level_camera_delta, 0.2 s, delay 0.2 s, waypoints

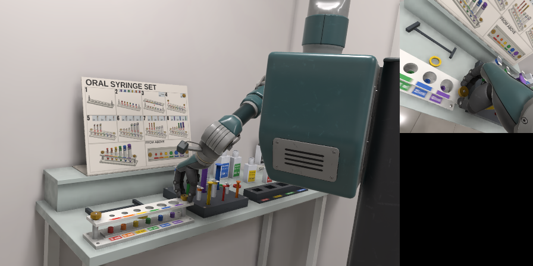R -13 335 964, 0 100 0, -60 0 80, 26, tips 15 22 124, 24 63 125, 6 63 125, -10 40 66, -21 39 60. Base. Camera 411, 1 15 99, 100 -10 0

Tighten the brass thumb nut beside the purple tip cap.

R500500500500500499488t501509499i500495500m500494498r500500499l500500499 B500500500
